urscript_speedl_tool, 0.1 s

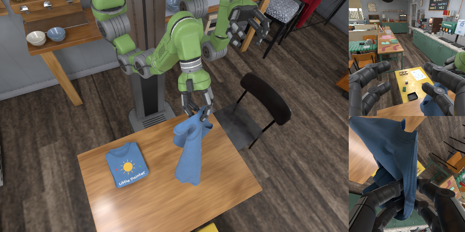R 117 540 323, 27 83 -49, 90 -40 -18, 0, tips 17 -5 148, 18 9 148, -18 8 148, -18 -7 148. L 265 403 524, 15 22 -96, -99 0 -15, 50, tips 19 33 147, 18 -33 147, -18 -33 147, -18 33 146. Base. Camera 1205, 6 86 50, 100 -6 0

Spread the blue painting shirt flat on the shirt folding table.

speedl(in_tool([0.005, -0.008, 0.036, 0.03, 0.09, -0.51]), a=5) # right
rq_move(255) # right
set_thumb([0.000, 0.000, 0.000]) # right
set_index([0.000, 0.000, 0.000]) # right
set_middle([0.000, 0.000, 0.000]) # right
set_ring([0.000, 0.000, 0.000]) # right
speedl(in_tool([0.000, -0.003, -0.003, 0.00, 0.00, 0.00]), a=5) # left
rq_move(154) # left
set_thumb([0.000, 0.000, 0.000]) # left
set_index([0.000, 0.000, 0.000]) # left
set_middle([0.000, 0.000, 0.000]) # left
set_ring([0.000, 0.000, 0.000]) # left
set_base([0.000, 0.000, 0.00])
